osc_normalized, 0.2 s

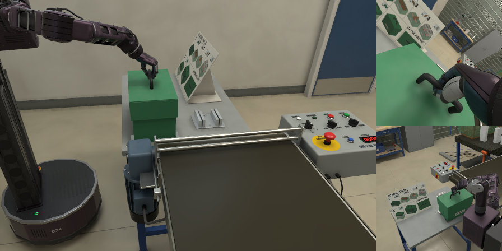R 536 -316 138, 2 -1 -100, 99 -14 2, 0, tips 13 34 103, 18 41 105, 4 38 102, -10 38 102, -23 47 91. Base. Camera 222 -1408 621, 35 76 -54, 92 -40 3

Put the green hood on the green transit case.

[-0.002, 0.002, -0.032, 0.000, 0.000, 0.000, 1.00, 0.000, 0.000, 0.000, 0.000, 0.000, 0.000, 0.000, 0.000, 0.000, 0.000, 0.000, 0.000, 0.000, 0.000, 0.000, 0.000, 0.000, 0.000]
